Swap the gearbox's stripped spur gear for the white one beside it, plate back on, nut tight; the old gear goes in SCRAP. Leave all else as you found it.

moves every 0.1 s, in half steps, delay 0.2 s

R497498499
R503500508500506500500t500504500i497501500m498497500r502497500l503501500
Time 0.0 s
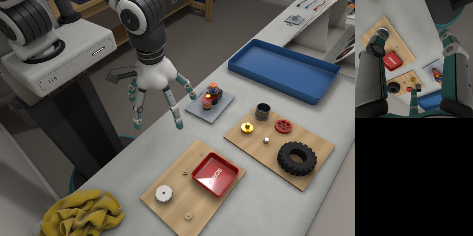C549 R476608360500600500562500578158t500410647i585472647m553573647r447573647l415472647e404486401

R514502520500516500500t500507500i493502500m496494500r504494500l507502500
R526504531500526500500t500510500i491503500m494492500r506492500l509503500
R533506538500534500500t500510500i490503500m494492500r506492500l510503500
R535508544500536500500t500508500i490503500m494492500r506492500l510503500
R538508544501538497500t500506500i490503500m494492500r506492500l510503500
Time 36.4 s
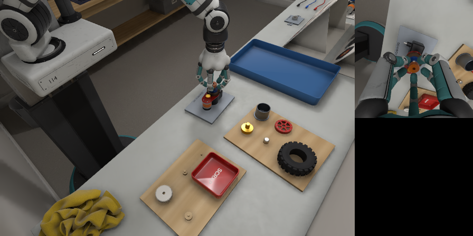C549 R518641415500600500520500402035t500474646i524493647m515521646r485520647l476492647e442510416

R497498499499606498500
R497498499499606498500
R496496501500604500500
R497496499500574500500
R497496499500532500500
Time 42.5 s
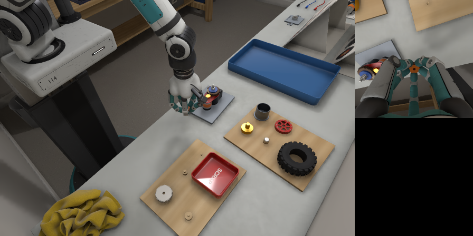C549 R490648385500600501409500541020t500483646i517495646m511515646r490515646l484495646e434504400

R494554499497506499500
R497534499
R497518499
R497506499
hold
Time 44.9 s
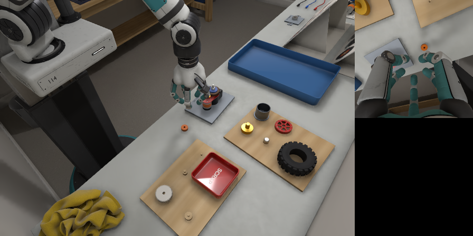C549 R500635396500600499412500547044t500470646i529491646m517524646r482525646l471491646e429499408

R565498574
R556500564502500499500
R538502544
R524504527
R511502512
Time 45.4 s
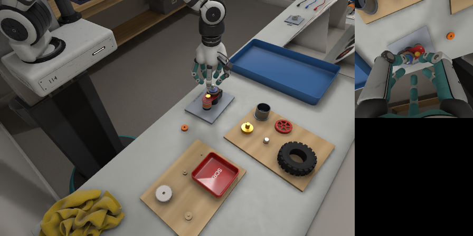C549 R516634414499600499411500547044t500470646i529491646m517524646r482525646l471491646e438505415

hold
hold
hold
R496512498t500503500i497501500m498498500r501498500l502500500
R494526499t500504500i495501500m497496500r502496500l504501500
R496536501t500504500
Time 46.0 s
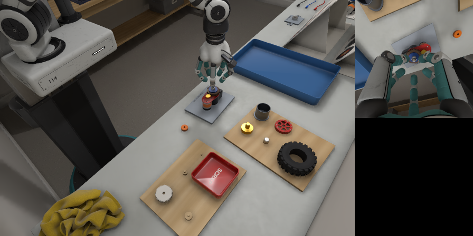C549 R518635415500600500412500547044t500470646i529491646m517524646r482525646l471491646e439506416

R498538501t500501500i499500500m500499500r500499500l500500501
R497532499t500506498i492503497m495493497r505494497l507502497
R497522499t500501500i499500500m500499500r501500500l501500500
Rt500502499i496501499m498497499r502497499l504501499
Rt500498501i503499501m502502501r499501501l499500501
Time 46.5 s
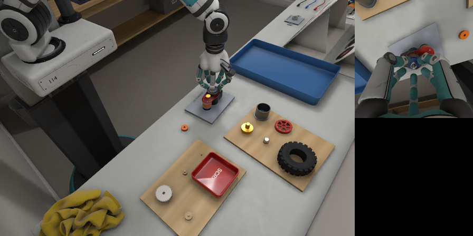C549 R518644415500600500412500547030t500477645i522493645m513518645r486519645l477492645e443511416

Rm501502501r499501501l499500501
R497498499
Rt500500501i500500501m500500501r500500501l500500501
R497500499t500504500i496501500m498497500r502497500l504501500
Rt500505500m497496500r503496500
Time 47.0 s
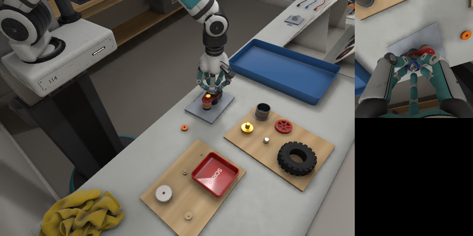C549 R517645415500600500412500547033t500475647i524492646m514520647r485520646l476492647e444511416

Rt500505500i495502500m497496500r503496500l505502500
R497498499t500505500i496502500m497496500r503496500l505502500
Rt500505500i496502500m497496500r503496500l505502500
Rt500505500i495501500m497496500r503496500l505502500
Rt500505500i495501500m497496500r503496500l505501500
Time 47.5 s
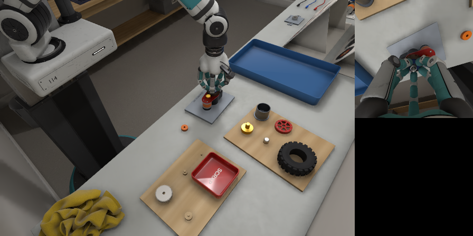C549 R517645415500600500412500547019t500483647i517495647m510514647r489515647l483495647e444512416

R497496499t500501500i495501500m497495500r503496500l505501500
R497486499t500499500i495502500m497495500r503496500l501500500
R497474499t500503498i498501498m498497498r502497498l503501498
R497458499t500508496i493503495m495494495r505494495l509503495
R492448496t500510495i490503493m494492493r506492493l512504493
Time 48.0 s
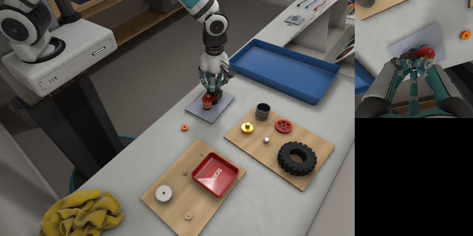C549 R517643415500600500412500547012t500485647i513495648m508511648r492511648l486495648e443510416

R473448475500502500500t500508496r506492494
R450458449500506500500i491503495l510503494
R432476430500506500500
R425490423500506500500m493491494r506491494l511503494
R421498421500506500500
